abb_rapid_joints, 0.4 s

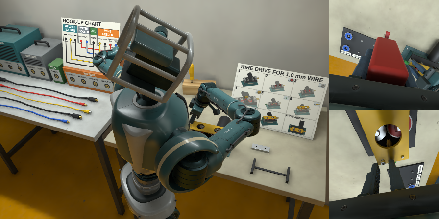R joints 81 -19 -100 69 -80 65 -47, 304 242 116, -24 27 -93, -74 -67 0, 18. L joints 118 105 -94 131 -79 112 -100, 251 419 291, 0 0 -100, 78 -63 0, 42. Torso joints 488. Base. Camera -175 -689 1045, 27 73 -63, 91 -41 -8
T_ROB_R: MoveAbsJ [80.6,-19.0,-100.2,69.2,-80.2,65.1,-47.3], vmax, fine, tool0;
T_ROB_R: g_MoveTo 17.9;
T_ROB_L: MoveAbsJ [117.7,104.7,-93.8,130.8,-79.5,112.0,-100.5], vmax, fine, tool0;
T_ROB_L: g_MoveTo 41.8;
Set_torso [488.1];
Set_base [0.0,0.0,0.0];

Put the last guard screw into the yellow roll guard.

T_ROB_R: MoveAbsJ [81.6,-18.3,-99.4,70.2,-79.8,65.7,-46.9], vmax, fine, tool0;
T_ROB_R: g_MoveTo 19.0;
T_ROB_L: MoveAbsJ [117.8,104.6,-93.6,130.9,-79.3,112.2,-100.4], vmax, fine, tool0;
T_ROB_L: g_MoveTo 24.9;
Set_base [-0.1,0.0,0.0];
